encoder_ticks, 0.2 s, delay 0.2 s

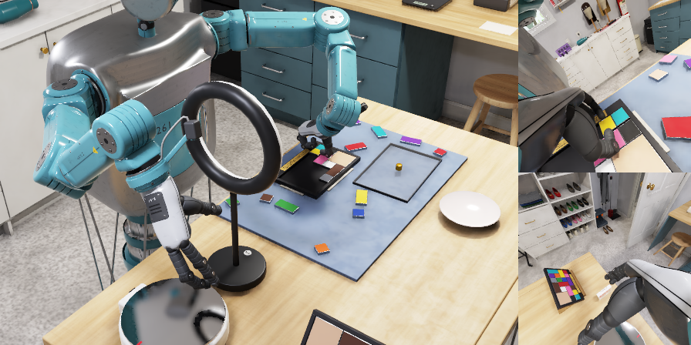R joints 103 43 -39 52 57 -102 71, 632 -432 328, 25 61 -75, 50 -75 -44, 96, tips 15 -12 123, 21 106 124, 4 106 125. L joints 100 45 -110 102 112 -101 -122, 371 282 18, 1 19 -98, 100 -2 0, 13, tips 18 -27 107, 17 -65 108, 7 -45 63. Torso joints 283. Base. Camera 1172 -1025 1010, -50 66 -57, 80 60 -1
3215,2540,1605,2637,2692,886,2858,96,15,-12,123,21,106,124,4,106,125,3185,2555,795,3203,3320,903,658,13,18,-27,107,17,-65,108,7,-45,63,283,0,0,2048

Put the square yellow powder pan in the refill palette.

3215,2540,1605,2637,2692,886,2858,96,15,-12,123,21,106,124,4,106,125,3185,2556,794,3206,3319,906,660,16,18,-24,107,17,-67,108,7,-44,63,283,0,0,2048
